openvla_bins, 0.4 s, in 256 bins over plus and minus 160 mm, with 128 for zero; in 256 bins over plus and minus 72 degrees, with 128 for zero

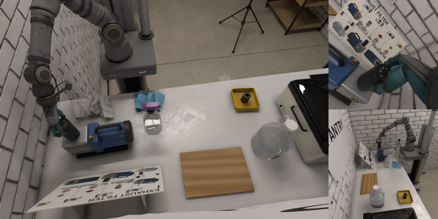R -397 67 774, 2 50 87, 13 86 -50, 51, tips 12 7 105, 18 70 105, 3 70 105. Base. Camera 923, -2 -51 -86

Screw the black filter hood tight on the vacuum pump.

128 128 129 129 156 177 112 128 128 128 128 128 128 128 128 128 128 128 128
